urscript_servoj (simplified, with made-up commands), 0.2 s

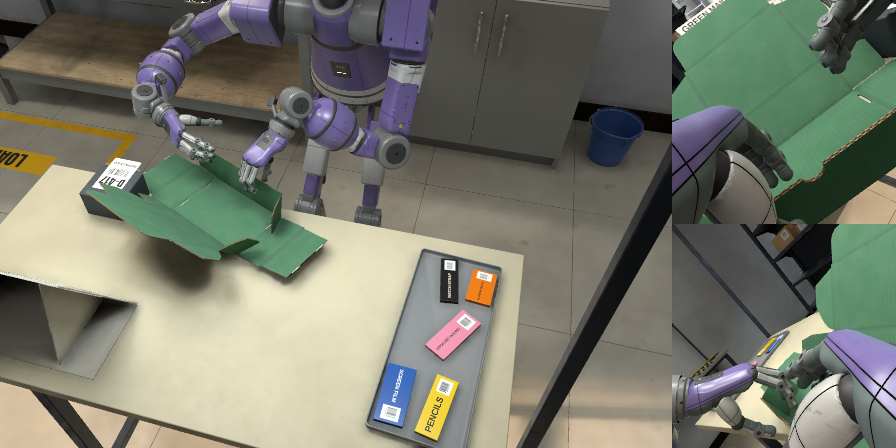R joints 0 57 20 109 138 -61 -8, 359 -243 938, -23 94 -26, 97 25 5, 96, tips 15 -13 123, 22 106 124, 3 106 125, -13 107 121. L joints 53 1 -54 122 -2 -93 29, 418 -114 869, 15 -8 -99, -87 47 -17, 37, tips 15 -22 124, 21 -74 125, 4 -76 125, -12 -75 121. Torso joints 390. Base. Camera 1414 398 1916, -64 -20 -74, -28 96 -2
right: servoj([-0.0049, 0.9870, 0.3573, 1.9103, 2.4089, -1.0612, -0.1467])
right: rq_move(0)
right: set_thumb([0.015, -0.013, 0.123])
right: set_index([0.022, 0.106, 0.124])
right: set_middle([0.003, 0.106, 0.125])
right: set_ring([-0.013, 0.107, 0.121])
left: servoj([0.9166, 0.0240, -0.9374, 2.1283, -0.0404, -1.6218, 0.5140])
left: rq_move(156)
left: set_thumb([0.015, -0.022, 0.124])
left: set_index([0.021, -0.074, 0.125])
left: set_middle([0.004, -0.076, 0.125])
left: set_ring([-0.012, -0.075, 0.121])
set_torso([0.390])
set_base([0.000, 0.000, 0.0000])

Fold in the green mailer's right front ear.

right: set_index([0.021, 0.106, 0.124])
right: set_middle([0.004, 0.107, 0.125])
left: servoj([0.8973, 0.0354, -0.9463, 2.1075, -0.0535, -1.5797, 0.5203])
left: rq_move(152)
left: set_thumb([0.015, -0.019, 0.124])
left: set_middle([0.004, -0.074, 0.125])
left: set_ring([-0.012, -0.074, 0.121])
